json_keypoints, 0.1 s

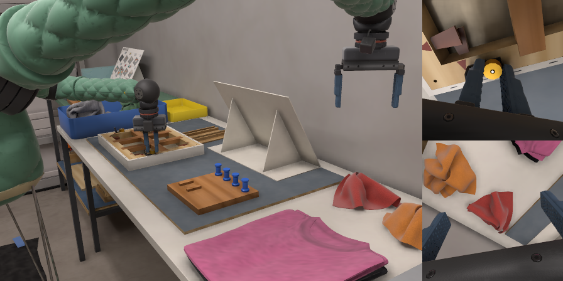R 734 -624 322, 1 0 -100, -63 78 0, 110. L 615 121 66, 0 0 -100, 76 -65 0, 21. Base. Camera -107 -1094 530, 60 74 -30, 76 -64 -4
{"right": {"points": [733.1, -624.2, 442.2, 774.4, -674.8, 322.3, 693.0, -573.3, 322.0]}, "left": {"points": [615.0, 121.0, 186.5, 630.7, 107.5, 66.5, 599.5, 134.0, 66.4]}, "base": [0.0, 0.0, 0.000]}

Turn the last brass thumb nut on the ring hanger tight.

{"right": {"points": [733.1, -624.4, 442.0, 774.4, -674.9, 322.1, 693.0, -573.5, 321.9]}, "left": {"points": [615.3, 121.6, 186.0, 620.9, 106.3, 66.0, 609.2, 136.6, 66.0]}, "base": [0.0, -0.1, 0.000]}
